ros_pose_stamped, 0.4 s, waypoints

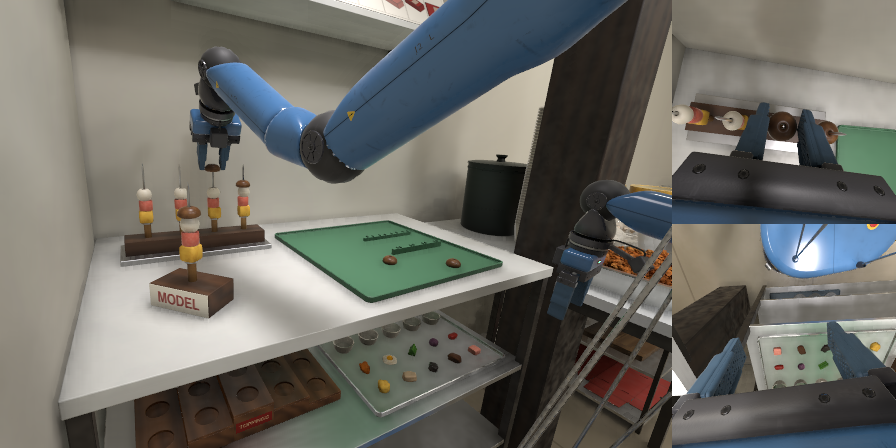R 192 -224 816, 7 0 -100, 0 100 0, 94. L 793 291 1045, 57 -9 -82, -15 -99 0, 35. Camera -2 560 1129, 75 -61 -26, -62 -78 6
right_pose: {position: {x: 0.1920, y: -0.2239, z: 0.8164}, orientation: {x: -0.001, y: 0.999, z: 0.000, w: 0.036}}
right_gripper: {position: 0.0940}
left_pose: {position: {x: 0.7927, y: 0.2910, z: 1.0454}, orientation: {x: 0.950, y: -0.072, z: 0.301, w: 0.025}}
left_gripper: {position: 0.0345}

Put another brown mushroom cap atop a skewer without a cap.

left_pose: {position: {x: 0.7939, y: 0.2907, z: 1.0156}, orientation: {x: 0.950, y: -0.072, z: 0.302, w: 0.025}}
left_gripper: {position: 0.0286}
